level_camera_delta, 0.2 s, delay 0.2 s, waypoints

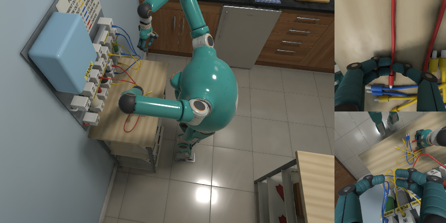R -118 907 928, -2 100 -4, -55 -5 -83, 20, tips 0 -19 130, 12 18 131, -12 18 131. L -169 1259 692, 3 100 -2, -93 3 37, 0, tips 0 11 130, 12 -6 131, -12 -6 131. Base. Camera 2109, 0 88 48, 100 0 0

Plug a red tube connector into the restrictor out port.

R500500500500499500500t500500500i500500500m500500500 L500496500500498500500t500493497i500505497m500505498 B500500500
